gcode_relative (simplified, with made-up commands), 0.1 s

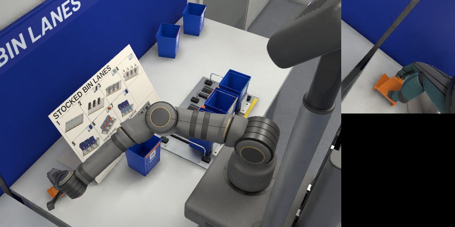R 595 281 45, 17 -6 -98, 93 -32 18, 31, tips 13 18 104, 18 61 105, 3 62 105. Base. Camera -92 675 1159, 36 -57 -74, -85 -52 -1

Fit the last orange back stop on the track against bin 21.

G91 G1 X-0.4 Y-0.8 Z10.0 A0.0 B0.0 C0.0 S15.7
